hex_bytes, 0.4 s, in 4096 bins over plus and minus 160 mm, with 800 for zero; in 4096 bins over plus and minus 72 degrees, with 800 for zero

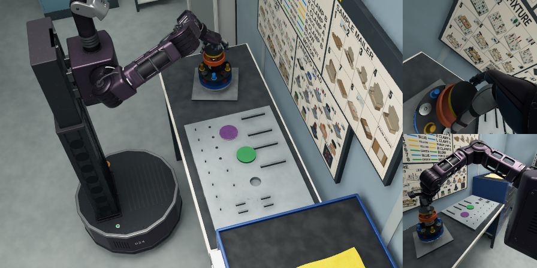R -39 1368 1529, 0 100 0, 100 0 9, 81, tips 13 -10 103, 20 89 104, 5 89 105, -9 34 55, -18 33 49. Base. Camera 1577, -5 78 62, 100 7 0

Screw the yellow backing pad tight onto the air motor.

8057F77FE7FB7F93D3014800800800800800800800800800800800800800800800800800800
